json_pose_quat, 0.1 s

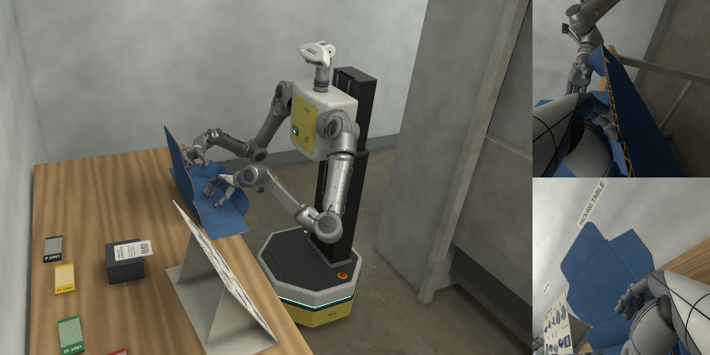R 583 -72 100, -4 99 -14, 98 7 21, 57, tips 12 8 132, 25 81 135, 6 81 135, -11 85 130. L 564 94 19, 64 -4 -77, -7 99 -10, 60, tips 12 -13 134, 25 -89 135, 7 -89 135, -11 -90 132. Base. Camera 1030 1543 1009, -38 -78 -50, -91 41 5
{"right": {"position": [0.583, -0.072, 0.100], "rotation": [0.421, -0.465, -0.596, -0.501], "gripper": 0.057, "thumb": [0.012, 0.008, 0.132], "index": [0.025, 0.081, 0.135], "middle": [0.006, 0.081, 0.135], "ring": [-0.011, 0.085, 0.130]}, "left": {"position": [0.564, 0.094, 0.019], "rotation": [0.341, -0.048, 0.938, -0.036], "gripper": 0.060, "thumb": [0.012, -0.013, 0.134], "index": [0.025, -0.089, 0.135], "middle": [0.007, -0.089, 0.135], "ring": [-0.011, -0.090, 0.132]}, "base": [0.000, 0.000, 0.000]}

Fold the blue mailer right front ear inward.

{"right": {"position": [0.580, -0.072, 0.099], "rotation": [0.427, -0.475, -0.588, -0.497], "gripper": 0.065, "thumb": [0.012, 0.010, 0.133], "index": [0.025, 0.088, 0.135], "middle": [0.006, 0.088, 0.135], "ring": [-0.011, 0.100, 0.128]}, "left": {"position": [0.564, 0.095, 0.009], "rotation": [0.335, -0.047, 0.941, -0.035], "gripper": 0.045, "thumb": [0.013, -0.018, 0.133], "index": [0.027, -0.084, 0.136], "middle": [0.006, -0.089, 0.136], "ring": [-0.011, -0.089, 0.132]}}
